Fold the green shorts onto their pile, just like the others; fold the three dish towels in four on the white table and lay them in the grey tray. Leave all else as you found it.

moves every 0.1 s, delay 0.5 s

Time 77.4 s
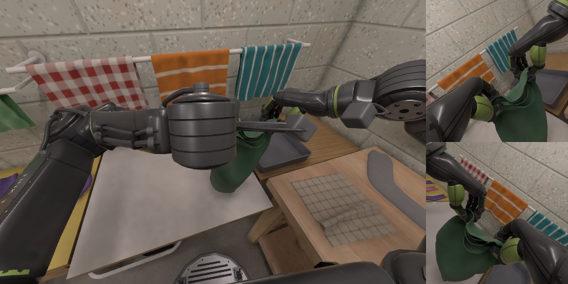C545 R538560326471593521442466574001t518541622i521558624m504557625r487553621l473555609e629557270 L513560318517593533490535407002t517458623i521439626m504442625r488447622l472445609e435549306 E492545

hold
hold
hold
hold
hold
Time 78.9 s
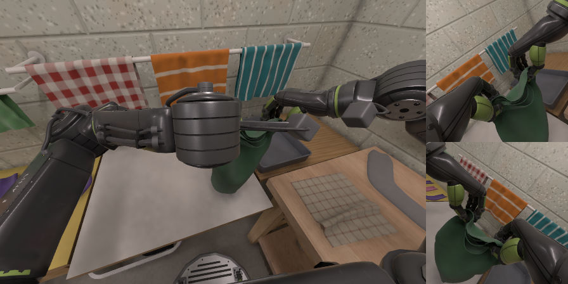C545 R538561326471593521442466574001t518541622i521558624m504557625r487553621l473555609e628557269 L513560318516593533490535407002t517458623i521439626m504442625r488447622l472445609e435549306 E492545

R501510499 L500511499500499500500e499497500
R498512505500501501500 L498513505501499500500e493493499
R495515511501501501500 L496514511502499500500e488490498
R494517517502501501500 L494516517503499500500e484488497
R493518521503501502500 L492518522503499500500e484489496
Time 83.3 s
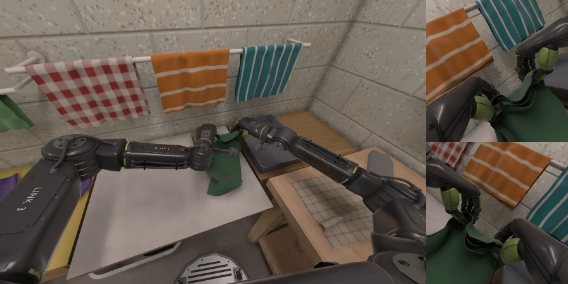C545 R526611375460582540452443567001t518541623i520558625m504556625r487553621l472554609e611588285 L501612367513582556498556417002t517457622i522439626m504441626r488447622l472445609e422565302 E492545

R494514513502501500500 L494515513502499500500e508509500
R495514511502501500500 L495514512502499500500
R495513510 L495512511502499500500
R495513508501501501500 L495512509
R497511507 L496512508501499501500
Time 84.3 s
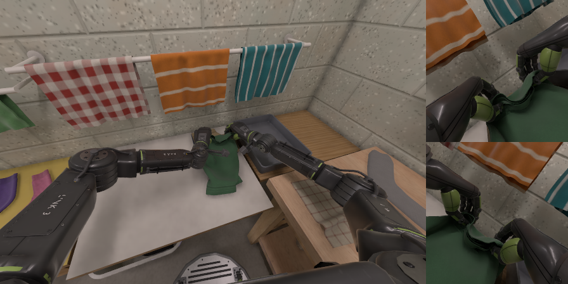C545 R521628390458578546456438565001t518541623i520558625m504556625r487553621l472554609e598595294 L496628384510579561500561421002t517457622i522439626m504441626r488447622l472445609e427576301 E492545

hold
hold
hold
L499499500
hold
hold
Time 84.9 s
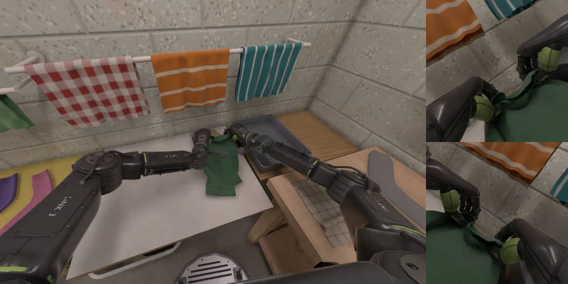C545 R520631393458578546456438566001t518541623i520558625m504556625r487553621l472554609e596594296 L495631386509579561500561421002t517457622i522439626m504441626r488447622l472445609e429578300 E492545

hold
R497498502 L498498503
R496498506 L497498506501500500500
R495498509499500499500 L496497509e505497502
R495498510 L496498509
R495497510499500499500 L496497510
R495497510499500499500 L496497509
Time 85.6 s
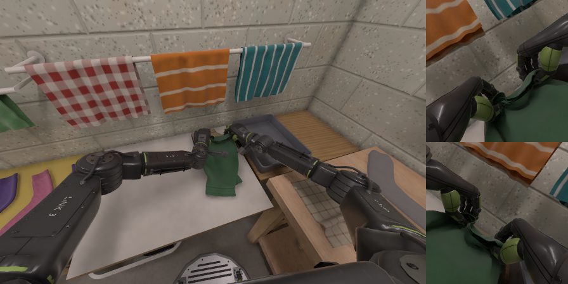C545 R520631393458578546456438566001t518541623i520558625m504556625r487553621l472554609e596594296 L495631386509579561500561421002t517457622i522439626m504441626r488447622l472445609e429578300 E492545

R496497509 L496497508
R497497507500501499500 L496498507
R498498504
R498498500 L499498500
hold
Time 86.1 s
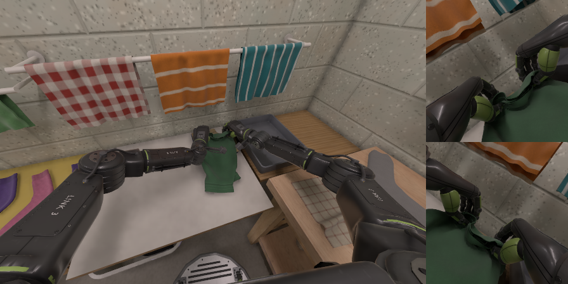C545 R518631398459580544456440567001t518541623i520558625m504556625r487553621l472554609e592588302 L493631391509578561500562421002t517457622i522439626m504441626r488447622l472445609e431578301 E492545

hold
hold
hold
hold
R499499497
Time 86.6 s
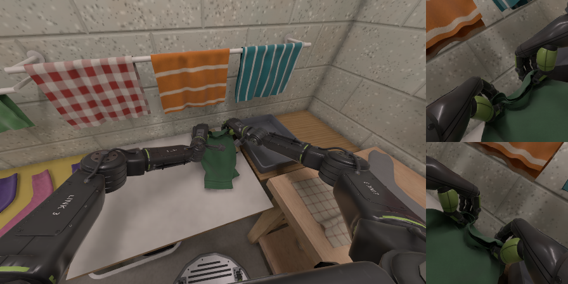C545 R517631402460580544456441567001t518541623i520558625m504556625r487553621l472554609e589584306 L493631394509578561500562421002t517457622i522439626m504441626r488447622l472445609e432578301 E492545

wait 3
R499500498499500499500 L499501498499499500500
R500502497497500497500 L500503498497498500500
R501503498497501497500 L500504498496497500500
R501503498497501497500 L499504498496498501500
R501504498498501497500 L499504498497498501500
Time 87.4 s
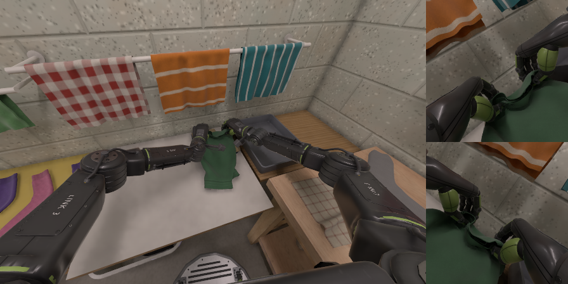C545 R518631401460580545456441567001t518541623i520558625m504556625r487553621l472554609e589584305 L493631394509578562500562421002t517457622i522439626m504441626r488447622l472445609e432578301 E492545

R500501499499501498500 L499502498i498513496
R500502499t499510497i500492498m500496499r500501500l500502500 L499502499499499500500t500491497i498511497m500505498r500499500l500499500
R500500500t498498500i501500499m500503499r500507501l499507501 L499501501t499504500i499503498m500499499r500493500l500493500
R499500501t497490501i501505500m500506500r500508500l500510500 L499500502t498511502i500499499m500496500r500493499l500494500
R498500502t497489501m500506500r500509500l499509500 L499499503t498512502i500497500m500495500r500492500l500492500
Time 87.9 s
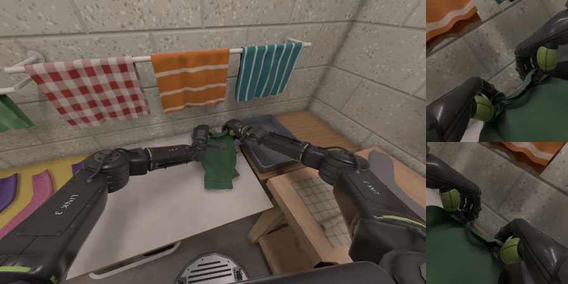C545 R518633401464584541454446570001t518541623i520558625m504556625r487553621l472554609e589583306 L493633394506582557502557418002t517457622i522439626m504441626r488447622l472445609e434578301 E492545

R498499502499500499500t497484501i500510500m500509500r500509500l501509500 L499499503t499517502i500492500m500492500r500491500l500492500
R498499502499501499500t497485501i500506500m500506500r500507500l500507500 L499499503499499500500t499514501i500494500m500495500l500493500
R497500502499501499500t497481501i500508500m500507500r500508500l501509500 L500499503498499500500t499517500i500492500m500493500r500491500l500491500
R497501501498501499500t497482501m500505500r500507500 L500500503t499516500i500496500r500495500l500494500
R498501501498501498500t497479501i500506500m500506500r500507500l500507500 L500500503498500500500t499519500i500494500m500493500r500493500l500493500
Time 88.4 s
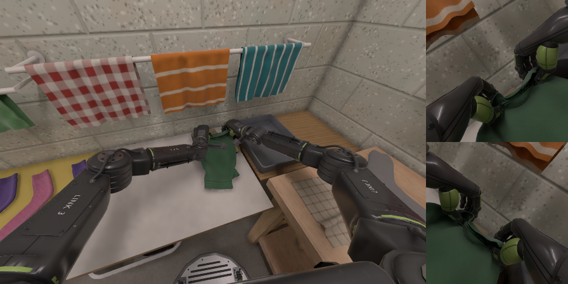C545 R518634402465585541454447571009t517537623i521561625m504561625r487559622l472562609e588583307 L493634395506583556503556417009t516463623i521439625m504439625r488441621l472439609e435578301 E492545

R498503500t497481501l500504500 L500501502498499500500t500518500
R498503499t497482501 Le506497501
Rt497483501 Lt500515501
hold
L501503498
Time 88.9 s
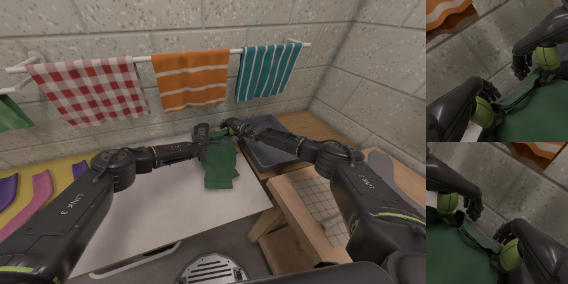C545 R518633405467586539454449573032t516524623i521571625m504571625r487572622l473574609e586580310 L493633397505584555504555416032t515476623i521429625m504429625r487429622l472427609e438578302 E492545

Lt499513502
R501506497
hold
R501503496 L500503497
R501501497t497487501 L500501497
R500502499t498488501 L499501500
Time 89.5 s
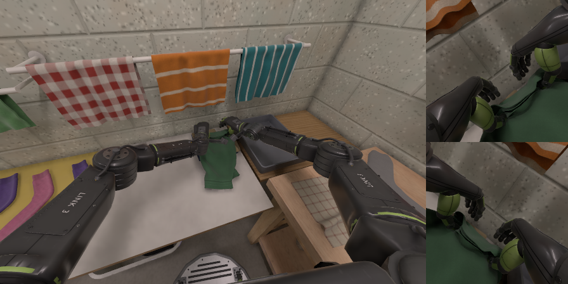C545 R517632405467586539454449573041t515519624i521575625m504575625r487575622l473577609e585579311 L493633398504584554505554416041t515481623i521426625m504425626r487425622l472424609e439576303 E492545

R498502502 L498502503
R498502504t497491501 L498502504
R498502505t497493500 L497501504t499508500
R499502505t497496500 L497501505t499506500
R499501506t496499500 L496501506500500500500t498504500
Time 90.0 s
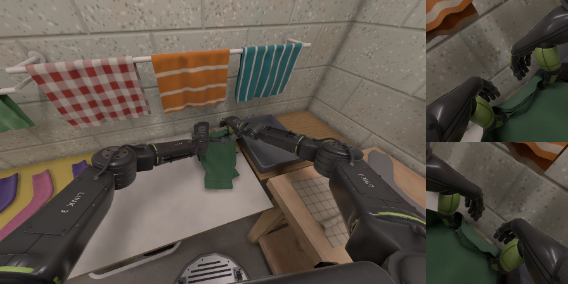C545 R517632405468586539454450573044t515516624i521575625m504575625r487575622l473577609e585579310 L493632398504584554505554416042t515482625i521426625m504425626r487425622l472424609e439576303 E492545

R498501506t496502500 L496501506t498501500
R497500506t496504500 L495500506t498498500
R497499505t498505499 L495499505t498497500
R497497505t498505499 L496498505t498496500
R497497505t500505499 L497497505t499500500m500501500r500501500l500501500
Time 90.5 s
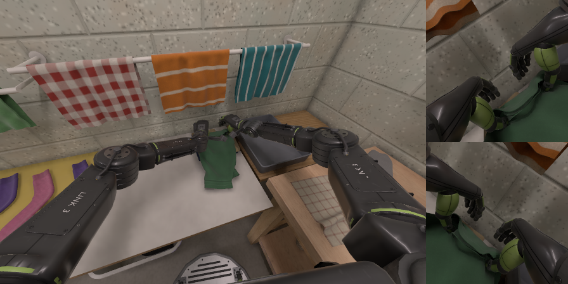C545 R516631408468587538454450574049t516510625i521575625m504575625r487575622l473577609e581571315 L492631401505585553504553415049t516489625i521426625m504425626r487425622l472424609e440576304 E492545

R496496504t501505499i500499500m500499500r500495500l500495500 L497496504t501491499i500505499m500503499r500506500l500506500
R497497501t503511499i499495500m500497500r500494500l500494500 L498497502t501496500i500501500m501500500r500501500l500499500
Rt502501500i500500501m500500501r500501500l500501500 Lt501493499i500502500m500502500r500505500l500504500
R499498498i500501500m500501500 Lt500499500i500497500m500499500r500496500l501496500
Li500498500m500499500
